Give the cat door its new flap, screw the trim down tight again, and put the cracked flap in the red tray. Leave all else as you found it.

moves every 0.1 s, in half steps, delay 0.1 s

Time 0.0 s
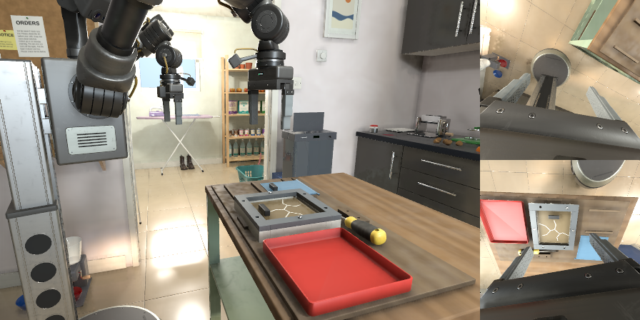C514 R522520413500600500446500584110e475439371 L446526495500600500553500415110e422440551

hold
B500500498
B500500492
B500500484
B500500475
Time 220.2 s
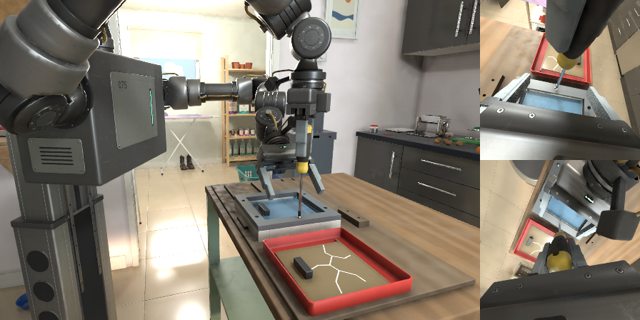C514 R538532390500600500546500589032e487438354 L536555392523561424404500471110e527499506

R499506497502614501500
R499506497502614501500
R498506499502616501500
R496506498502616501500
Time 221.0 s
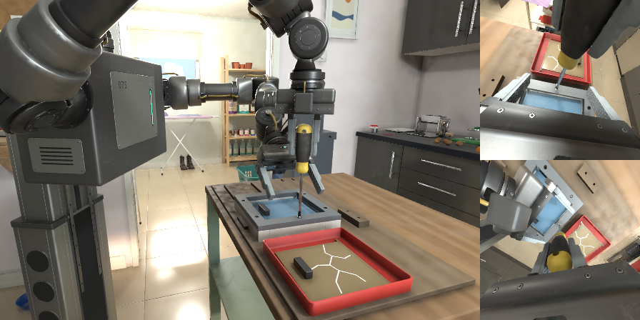C514 R537532389501600499592499461032e493446347 L536555392523561424404500471110e527499506

R497506501502616501500
R499506502502616501500e505508494
R499506502502616501500
R498506504502616501500e501502498
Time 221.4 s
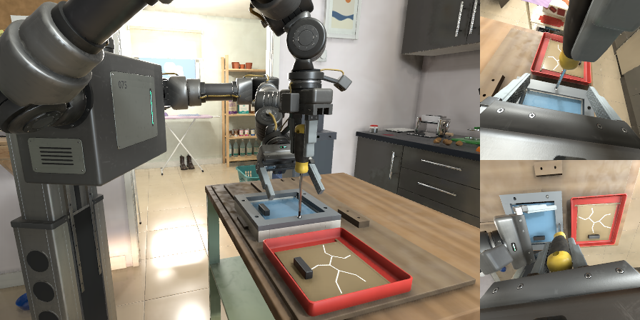C514 R537532390500600500535499406032e495449345 L536555392523561424404500471110e527499506

R500506504502616501500e501504498
R500506504502616501500e500500500
R501506503502614501500e503504499
R503506503502616501500e502502501
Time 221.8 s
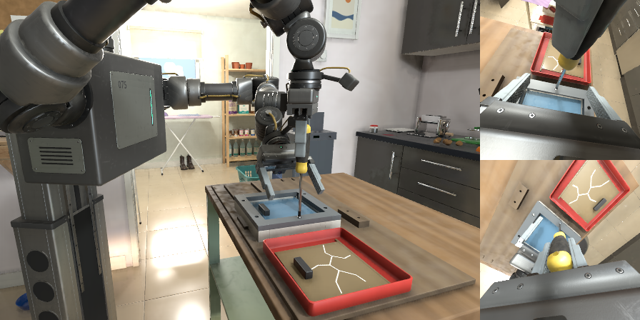C514 R537532390500600499457500410032e495449345 L536555392523561424404500471110e527499506

R503506503502618501500e503506499
R503506503502610501500
R502506501502570501500
R502506501502532501500
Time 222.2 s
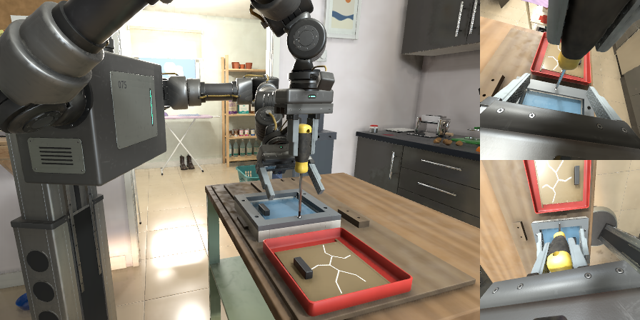C514 R537532391500600499406500467032e495449346 L536555392523561424404500471110e527499506

hold
hold
R500506500503528499500e495492498
R501506498503550499500
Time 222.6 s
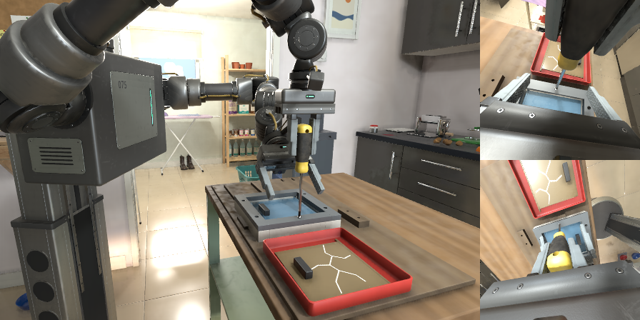C514 R537532391500600499402500479032e496450346 L536555392523561424404500471110e527499506

R501506498502542501500
hold
hold
hold
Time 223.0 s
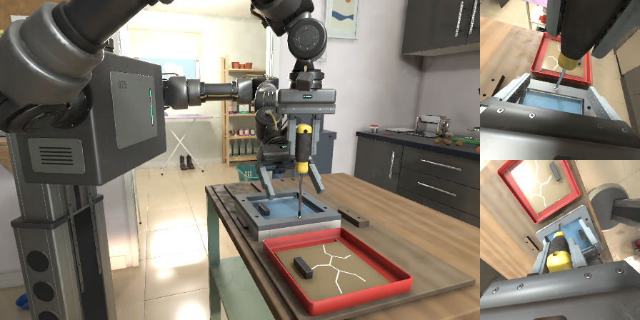C514 R537532390500600500400500501032e495449346 L536555392523561424404500471110e527499506

hold
R500504500500492500500 L500490500
R500502500500482500500 L501476503496500500460
R500492500500484500500 L500452504494500499460e496470514
R500480500502490501500 L499436506492500499460e494458517
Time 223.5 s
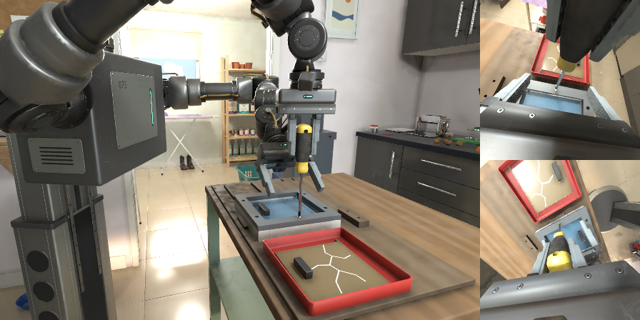C514 R537532390500600500400500495032e495449346 L536553392523561424404500471109e527498506

R501464498502478501500 L500428504491500496460
R500458496504460500500e478466501 L499436502491500496460
R501472494511466501500e482482485 L501460492495500498463
R501490492518486504500 L505484480
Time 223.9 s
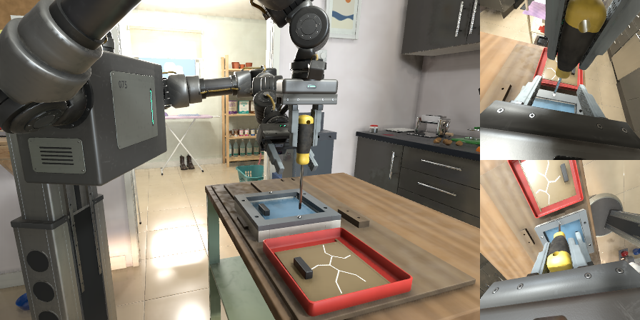C514 R537526390500600502402500478032e492445346 L537540393524556420404500471064e526490510

R505506485531498510500 L506504477
R507512479544500514500 L508510482
R506512477556500517500 L502508490
R506508477559502516500
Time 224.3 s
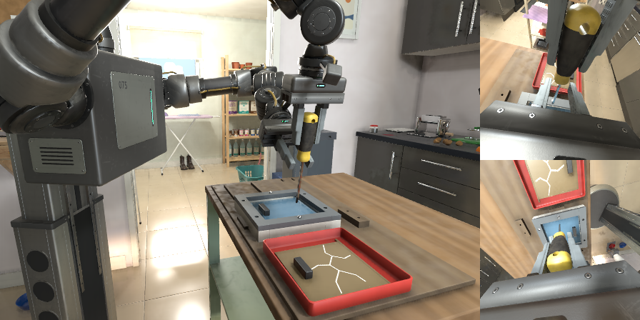C514 R538526388494597521404500471032e492450334 L538538389524555420404500471033e526490507

R505506478556502517500 L498500499498500499500
R505506480552500515500
R505504485541500512500
R503502488527500508500 L501500503500500500467
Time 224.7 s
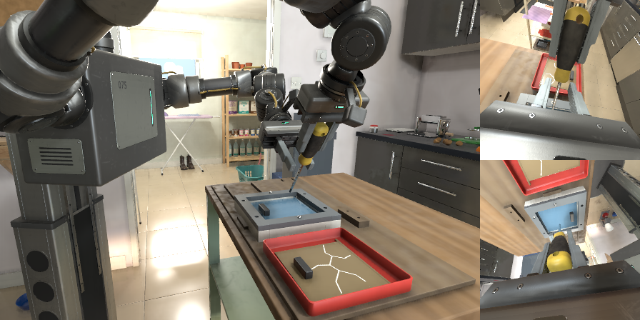C514 R539528383483581557404500472032e491466314 L537539389524554420404500471033e526491507

R500500496514500504500
hold
R499498502
hold
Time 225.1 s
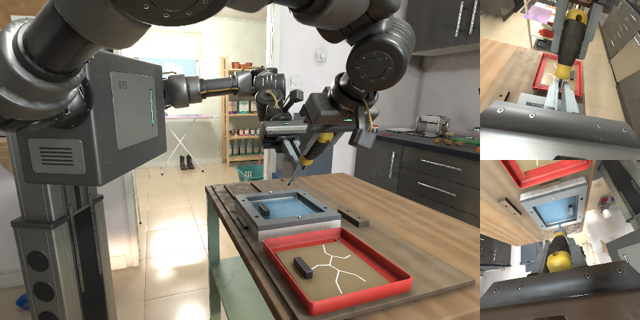C514 R540528382480572567404500471032e490472310 L538539389524554420404500471006e526491507

hold
hold
hold
hold
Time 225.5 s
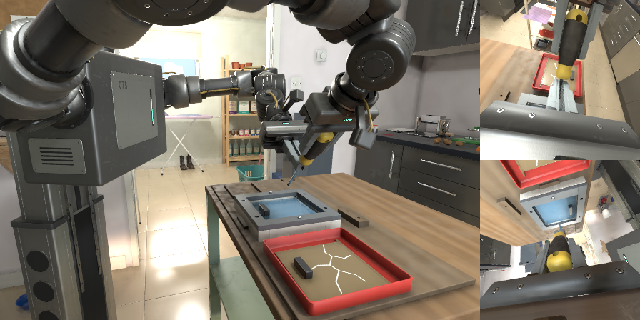C514 R540528382480572567404500471032e491472310 L538539389524554420404500471005e526491507

R500500500501500498536
hold
hold
hold
hold
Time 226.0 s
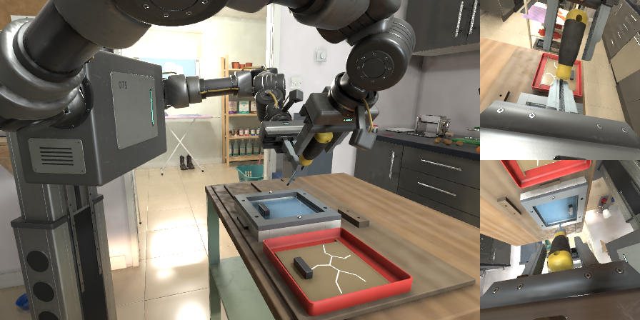C514 R540528382480572567404500471062e490472310 L538539389524554420404500471005e526491507

hold
R500498500
R501490492
R505478480500500500540
R511458461500500500540
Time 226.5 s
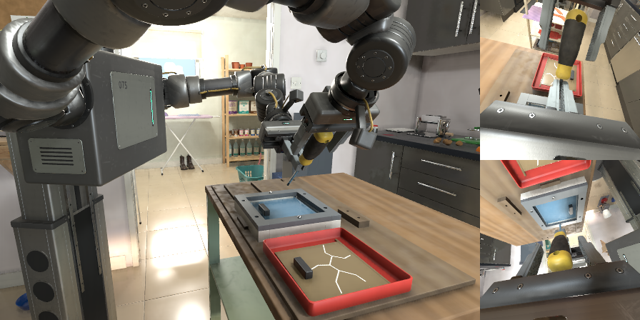C514 R540527381480572567404500471068e490471310 L538539389524554420404500471005e526491507

R515442448498500499540
R518440442490500498529
R517448444478500495500 L502500501
R516462446463500490500 L509506504505500502500
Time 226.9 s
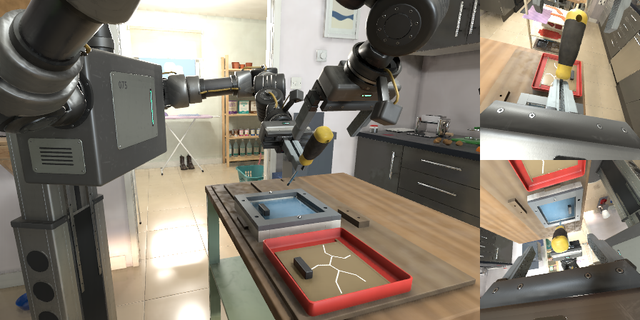C514 R543517371481573565404501472109e488462312 L538539389524554420404500471005e526491507

R515472448451500487500 L522514510515500505500
R514480449444500483500 L540526518531500510500
R515482448441500484500 L558538527544498515500
R512482449441500484500 L572544531552496517500
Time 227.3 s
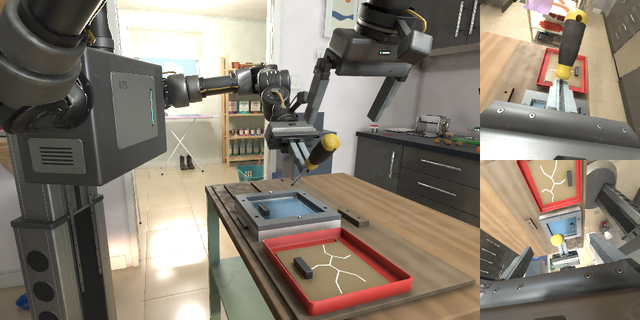C514 R546511360489591541404501472110e486446326 L542542391522563426404500472005e526487504

R513484453448500485500 L577548533556496517500
R510486463459500488500 L576550535558496518500e487456380
R507490475473500492500 L570550534554496516500
R504496486486500496500 L558554527543498511500
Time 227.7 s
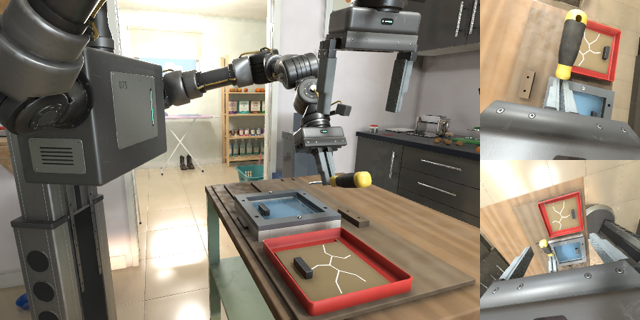C514 R549507351499600507404501472110e483437340 L557552398513589456405498469005e525478485

R502500496494500499500 L542562519532498508500
R500500500 L521566512516498503500
L508562506
L500548504501500498500
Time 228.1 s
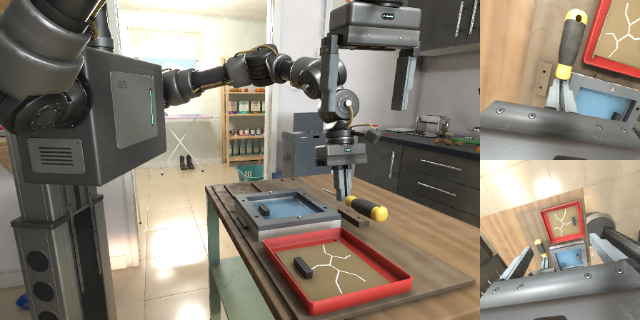C514 R550507349500600501404500472110e483436342 L566564402507597477406499467005e523482465

L500528500
L499514497
hold
hold
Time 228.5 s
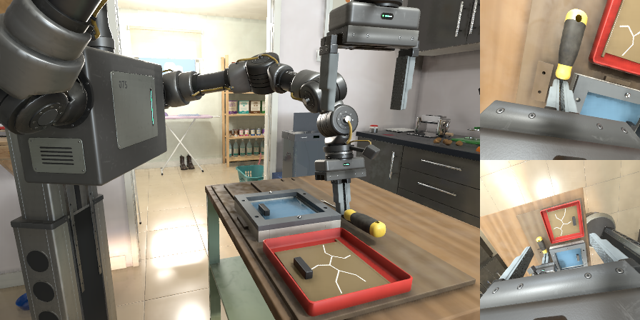C514 R549507350500600500404500472110e483436342 L567571402507597478406500467005e523487465

hold
hold
hold
L500504500
